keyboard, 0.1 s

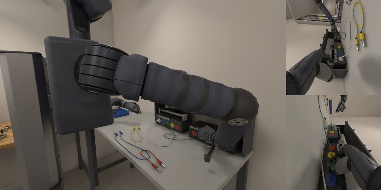R 367 384 738, 51 56 65, -59 -31 74, 1, tips 18 35 124, 16 57 125, 6 45 63, -10 43 55, -22 42 51. L -43 330 1131, 75 61 27, -54 31 78, 12, tips 15 -28 125, 15 -67 125, 6 -44 74, -10 -41 66, -21 -39 60. Base. Camera 432, 0 15 99, 100 2 0

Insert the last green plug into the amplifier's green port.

R> a2 x1 L> x1
